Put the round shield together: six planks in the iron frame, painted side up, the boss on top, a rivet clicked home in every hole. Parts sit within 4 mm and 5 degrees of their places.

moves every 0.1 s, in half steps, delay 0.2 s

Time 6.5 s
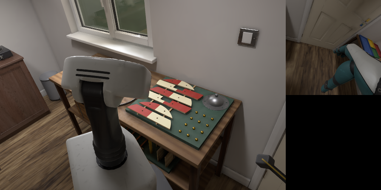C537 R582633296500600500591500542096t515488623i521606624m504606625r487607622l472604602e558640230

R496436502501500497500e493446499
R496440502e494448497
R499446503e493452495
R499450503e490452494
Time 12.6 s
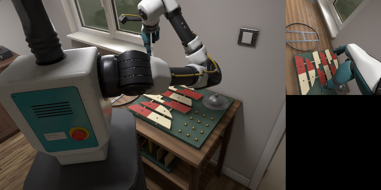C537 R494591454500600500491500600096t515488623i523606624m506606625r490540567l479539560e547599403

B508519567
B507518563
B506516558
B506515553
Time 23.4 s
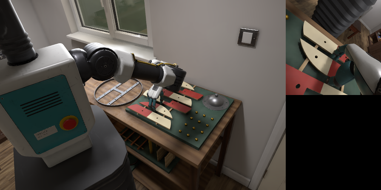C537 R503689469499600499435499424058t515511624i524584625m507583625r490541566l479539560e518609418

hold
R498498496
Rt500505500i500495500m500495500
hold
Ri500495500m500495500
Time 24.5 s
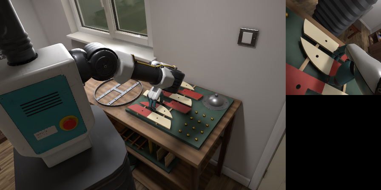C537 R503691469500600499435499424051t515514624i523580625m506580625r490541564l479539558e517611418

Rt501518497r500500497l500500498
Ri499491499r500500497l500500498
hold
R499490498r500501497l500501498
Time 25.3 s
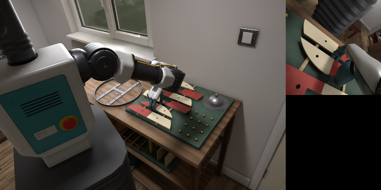C537 R503690469500600499435499424050t515514624i524580625m506580625r490541557l479540552e518610418

R485460506502514499500
R476464506502524499500
R467472511502530499500
R460480514501538497500
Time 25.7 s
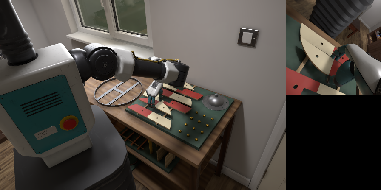C537 R502683469500600500432500427050t515514624i524580625m506580625r490542556l478541551e523603418

R457486516501542497500
R454490516502544499500
R454494516502542499500
R455496517502544499500
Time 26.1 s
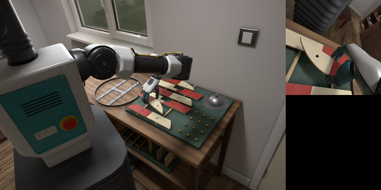C537 R495680472502600501417502445050t515514624i524580625m506580625r490542556l478541551e526596418

R455496517501544497500
R455496517501544497500
R455496517501544497500
R455498517501544497500
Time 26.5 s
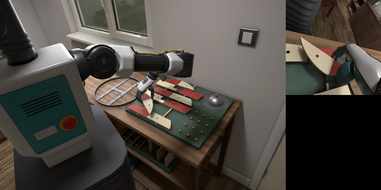C537 R487679475504600500404504471050t515514624i524580625m506580625r490542556l478541551e527594418

R455498517501544497500
R453496518501544497500
R455496517501542497500
R453496518501542497500
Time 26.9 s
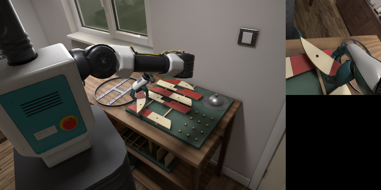C537 R478679479506600499400506500050t515514624i524580625m506580625r490542556l478541551e528595416

R453498518501544497500
R453498518501546497500
R454498516501544497500
R455496517499544498500
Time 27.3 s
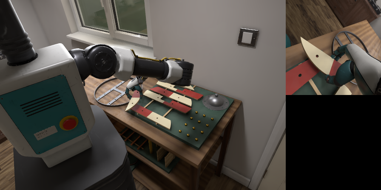C537 R471679482507600498403507525050t515514624i524580625m506580625r490542556l478541551e525603413

R455498517498544496500
R453496518498544496500
R453498518498544496500
R456498519498544496500
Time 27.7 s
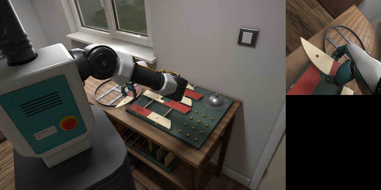C537 R462679486507600494417509555050t515514624i524580625m506580625r490542556l478541551e518616408

R456498519498544496500
R455496517499542498500
R455496517499542498500
R455498517498544496500
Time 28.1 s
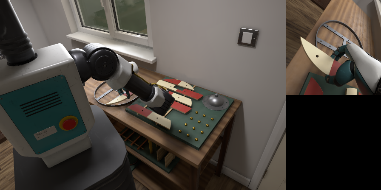C537 R453679489507599490437512577050t515514624i524580625m506580625r490542556l478541551e503630405

R456498519498544496500
R455498517499542498500
R457498516499542498500
R457498516497544499500
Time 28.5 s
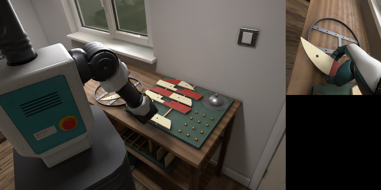C537 R445679493505599487462514591050t515514624i524580625m506580625r490542556l478541551e485639405

R458496518497544499500
R456496519497544499500
R457496516497542499500
R457496516497542499500
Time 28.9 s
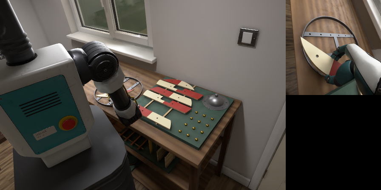C537 R437679496501599485490515598050t515514624i524580625m506580625r490542556l478541551e468642406

R457498516497544499500
R457498516497544499500
R457498516497544499500
R457504516498542501500
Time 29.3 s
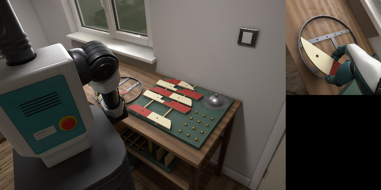C537 R429679500497599483515517597050t515514624i524580625m506580625r490542556l478541551e453641410

R457514516498542501500
R462526514498540501500
R465534512498536501500
R472542508498528501500
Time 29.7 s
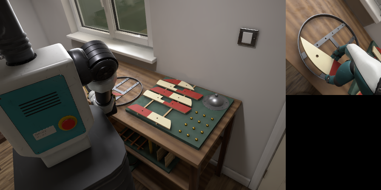C537 R420681504491598483545519587050t515514624i524580625m506580625r490542556l478541551e441637415

R480542504500520500500
R489528501500512500500
hold
R499498498
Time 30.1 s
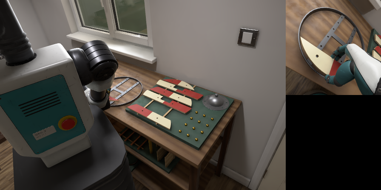C537 R414689506487598484562521576050t515514624i524580625m506580625r490542556l478541551e434633419

hold
hold
hold
R500504500502502499500
R501512502
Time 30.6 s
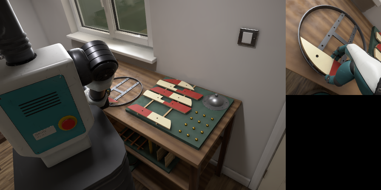C537 R414691506487598484563521575050t515514624i524580625m506580625r490542556l478541551e434632420

R501518502
R502516499
R498514496
R497508495
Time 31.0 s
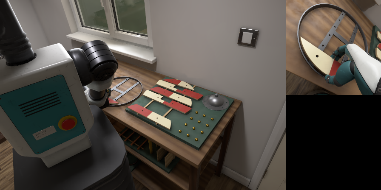C537 R414694507487598485564520574050t515514624i524580625m506580625r490542556l478541551e434632420

hold
R498498496
hold
hold
hold
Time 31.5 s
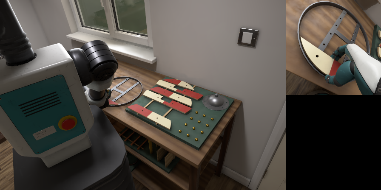C537 R413696506487598485564520574050t515514624i524580625m506580625r490542556l478541551e433632420

Rt500513498i499493499m500493499r500501499
Rt500505500i500498500m500498500r500501500
Rt500499500i500501500m500501500r500499500
Rt500497500i500503500m500503500r500499500
Rt500497500i500504500m500504500
hold
Rt500498500r500500503l500499502
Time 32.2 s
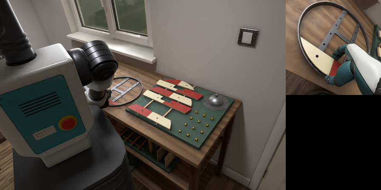C537 R413696506487598485564520574054t515512624i524581625m506581625r490541556l478541551e433632420

Rr500499504l501498505
Rr500501505l500499504
Rr500499505
Rr500499505l500500502
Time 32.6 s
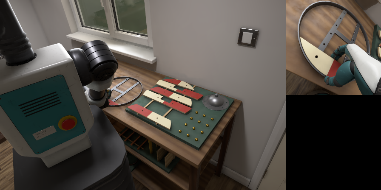C537 R413696506487598485564520574060t515510624i524584625m507584625r490541559l478540553e433632420

hold
Rr500500502l500500502
hold
Rl500500502
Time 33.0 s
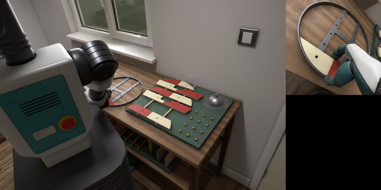C537 R413696506487598485564520574060t515509624i524584625m507584625r490540565l478540557e433632420

R499492498t500502500i500499500m500499500l501499502
R499472498t500501500l501500501
R503452496l501500501
R519442497
R539444497501498497500
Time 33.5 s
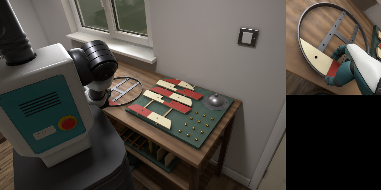C537 R413693506487598485564520574058t515510624i524583625m506584625r490540566l479539559e433632420

R567452498501496497500
R589460498503496496500
R607474497504494498500
R619482498504494498500
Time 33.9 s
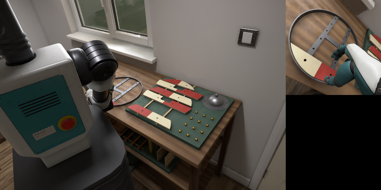C537 R422684506488598485563519575058t515510624i524583625m506583625r490540566l479539560e438634419

R624490499503494496500
R626492498504494495500
R624494499504494495500
R623496498505494497500
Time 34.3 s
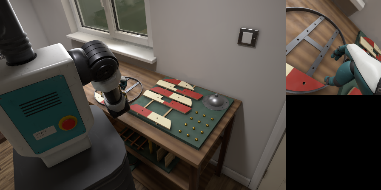C537 R443681507490599487561516578058t515510624i524583625m506583625r490540566l479539560e457638417

R626496498505494497500
R625496497505494497500
R624494499504494495500
R624496499504494495500
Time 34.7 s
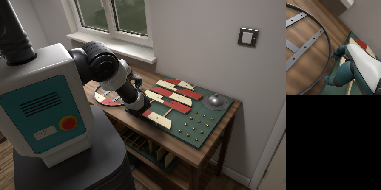C537 R467681507492599490558513581058t515510624i524583625m506583625r490540566l479539560e480637414

R624496499505494497500
R626496498505494497500
R624496499505494497500
R624496499505496497500
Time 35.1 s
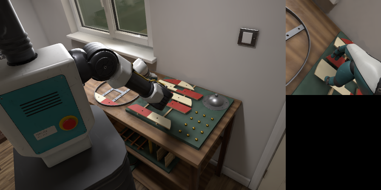C537 R495681507495600493554508584058t515510624i524583625m506583625r490540566l479539560e504627412

R624496499505496497500
R622494499505494497500
R624494499504494495500
R622496499504494495500
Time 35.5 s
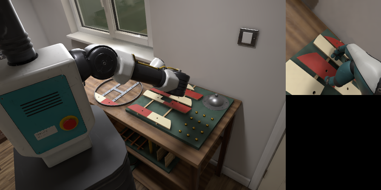C537 R516681507497600496552505585058t515510624i524583625m506583625r490540566l479539560e521611411

R614496498505496497500
R604496499504496498500
R583494499504496498500
R558496498
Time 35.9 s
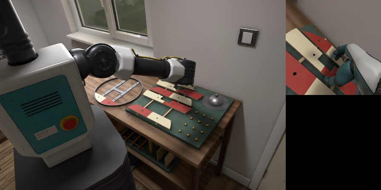C537 R542681508499600499548502588058t515510624i524583625m506583625r490540566l479539560e528599412

R530494497
R510494497501500497500
hold
hold
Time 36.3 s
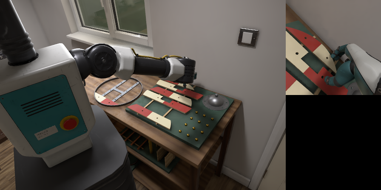C537 R553681508499600500546501589058t515510624i524583625m506583625r490540566l479539560e528598413

hold
hold
R496496497
R495496498
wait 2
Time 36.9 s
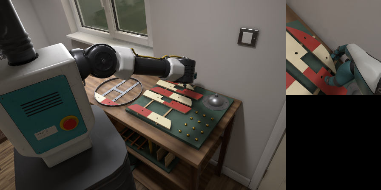C537 R553681508500600500546500589058t515510624i524583625m506583625r490540566l479539560e528598413

hold
B502500499
B508502496
B517503492
B526505488
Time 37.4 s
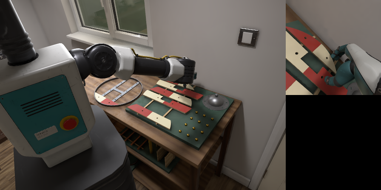C537 R553681508500600500546500589058t515510624i524583625m506583625r490540566l479539560e528599413

B534506484
B541508481
B547508479
B550509477
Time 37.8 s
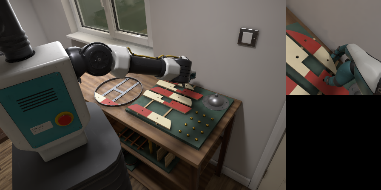C537 R551681511500600500549500587058t515510624i524583625m506583625r490540566l479539560e523599417

B551509476
B551509475
B550509476
B546508478
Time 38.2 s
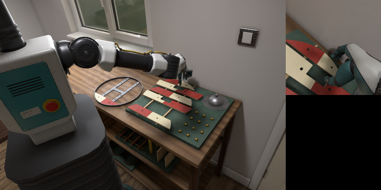C537 R548681518500600500554500584058t515510624i524583625m506583625r490540566l479539560e513599426

B542508481
B535506484
B528505487
B518503491
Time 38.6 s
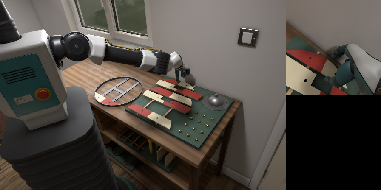C537 R545681526500600500560500580058t515510624i524583625m506583625r490540566l479539560e505599435

B509502496
hold
hold
hold
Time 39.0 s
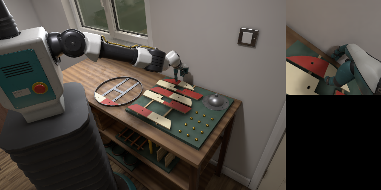C537 R544681529500600500562500578058t515510624i524583625m506583625r490540566l479539560e502599439

R495494498
hold
hold
hold
